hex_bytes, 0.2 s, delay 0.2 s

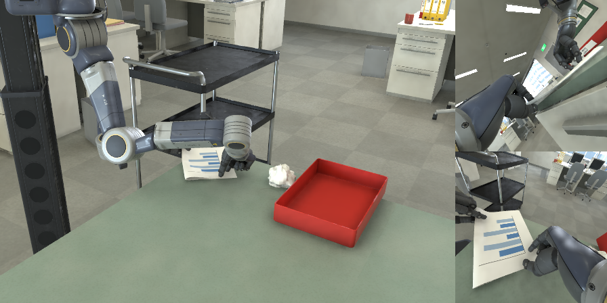R 11 615 1126, -35 91 21, 52 0 86, 9, tips 16 29 124, 15 64 125, 6 43 74, -10 40 67, -21 39 60. L -113 617 1263, 83 52 21, -54 84 5, 0, tips 15 -39 125, 16 -52 126, 6 -43 74, -10 -40 67, -21 -39 59. Camera 629, 1 44 90, 100 -3 0

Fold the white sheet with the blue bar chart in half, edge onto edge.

800800800800800800DC97F27FA7F78008008008008008008008008008008008008007857BE8BD738970FFF80C7B57E681184C7E58008007F38008007F38077FF7EC
